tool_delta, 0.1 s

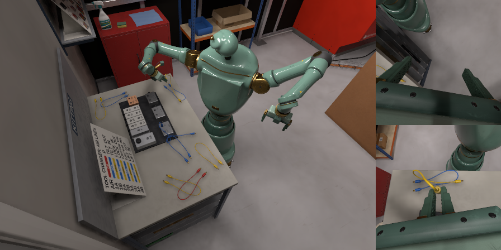R -163 972 1131, 48 80 36, 62 -2 -78, 12. L 476 902 682, 4 99 13, 86 3 -51, 110. Base. Camera 2020, 0 80 60, 100 0 0

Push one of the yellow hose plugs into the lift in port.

R448462496502500500488 L499500500500500500500 B500500500
